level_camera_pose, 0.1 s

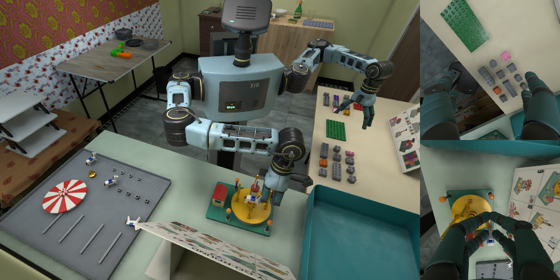R 189 607 376, -7 99 -9, -31 -11 -94, 0, tips 19 -5 130, 19 6 130, -19 11 131, -19 -8 131. L 641 598 784, -1 100 0, 54 0 -84, 112, tips 19 66 131, 19 -66 131, -19 -66 131, -19 66 131. Base. Camera 1575, 0 69 73, 100 -1 0
R547652344493599491469489406000t500500500i500500500m500500500r500500500 L660649446499600500554500416112t500500500i500500500m500500500r500500500 B500500500

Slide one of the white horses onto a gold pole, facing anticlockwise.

R548652344492599490469488406000t500508496i500487493m500484493r500516492 L660650446499600500554500416112
